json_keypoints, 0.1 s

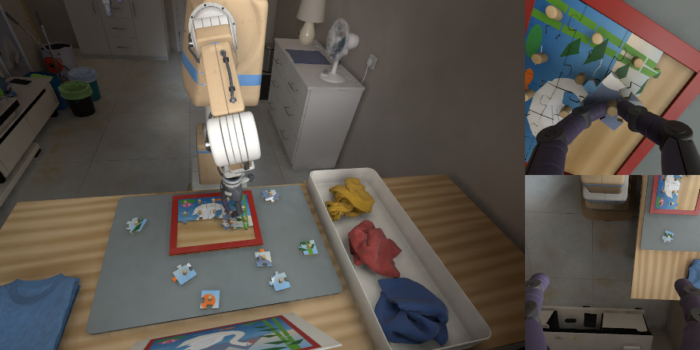R 279 54 616, 0 0 -100, 0 100 0, 126, tips 0 -74 146, 0 74 147. L -17 385 78, 0 1 -100, -52 85 0, 7, tips 0 12 146, 0 -12 146. Base. Camera 59 970 805, -21 -71 -68, -98 19 10
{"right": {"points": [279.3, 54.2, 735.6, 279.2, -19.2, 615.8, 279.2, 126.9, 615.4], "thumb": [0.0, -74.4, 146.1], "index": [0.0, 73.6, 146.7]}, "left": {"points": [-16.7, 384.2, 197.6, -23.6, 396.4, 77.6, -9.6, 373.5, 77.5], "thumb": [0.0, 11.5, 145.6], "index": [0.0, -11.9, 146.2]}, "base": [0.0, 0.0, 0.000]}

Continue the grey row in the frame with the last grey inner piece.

{"right": {"points": [279.1, 54.0, 735.7, 279.0, -19.2, 615.8, 279.0, 126.9, 615.6]}, "left": {"points": [15.0, 391.1, 197.2, 9.0, 398.5, 77.2, 22.0, 383.3, 77.3], "thumb": [0.0, 4.2, 142.6], "index": [0.0, 0.0, 141.3]}}
